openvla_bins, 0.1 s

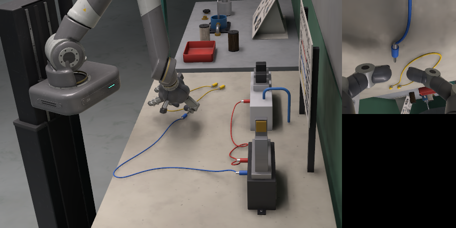R 42 -26 2082, 24 46 86, -86 -30 41, 22, tips 0 -23 158, 30 122 159, 0 22 160, -30 125 157. Base. Camera 962, -8 -89 -45

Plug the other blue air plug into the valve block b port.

128 133 131 128 128 128 36 128 128 128 128 128 128 128 128 128 128 128 128 128 128 128
